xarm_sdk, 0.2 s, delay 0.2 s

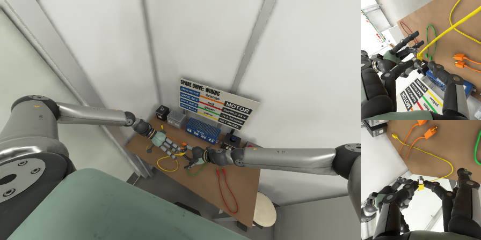R 424 115 154, 11 77 -63, -48 -51 -71, 7, tips 0 -13 144, 23 81 144, 0 12 146, -23 81 144. L 418 174 174, 0 -81 -58, 51 50 -70, 30, tips 0 25 145, 23 -103 129, 0 -23 147, -23 -101 131. Base. Camera 128 29 814, 61 23 -76, 35 -94 0
right.set_servo_cartesian([424.4, 115.3, 153.8, -131.3, 18.3, -23.8])
right.set_gripper_position(48)
right.move_thumb(0.0, -13.0, 143.5)
right.move_index(23.0, 80.9, 144.3)
right.move_middle(0.0, 11.8, 145.6)
right.move_ring(-23.0, 80.9, 144.3)
left.set_servo_cartesian([418.0, 174.0, 173.8, -129.5, 24.4, 161.0])
left.set_gripper_position(200)
left.move_thumb(0.0, 24.5, 144.8)
left.move_index(23.0, -102.5, 129.2)
left.move_middle(0.0, -22.8, 146.8)
left.move_ring(-23.0, -100.9, 130.7)
base.move(0.0, 0.0, 0.0)

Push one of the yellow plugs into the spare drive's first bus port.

right.set_servo_cartesian([424.6, 115.2, 153.7, -131.3, 18.3, -23.8])
right.set_gripper_position(0)
right.move_thumb(0.0, 11.0, 130.5)
right.move_index(23.0, 81.1, 144.2)
right.move_middle(0.0, -24.7, 121.2)
right.move_ring(-23.0, 81.1, 144.2)
left.set_servo_cartesian([416.1, 142.7, 154.1, -130.8, 26.6, 161.2])
left.set_gripper_position(173)
left.move_thumb(0.0, 21.5, 144.8)
left.move_index(23.0, -102.6, 129.1)
left.move_middle(0.0, -18.8, 146.8)
left.move_ring(-23.0, -103.3, 128.4)
base.move(0.1, 0.0, 0.0)
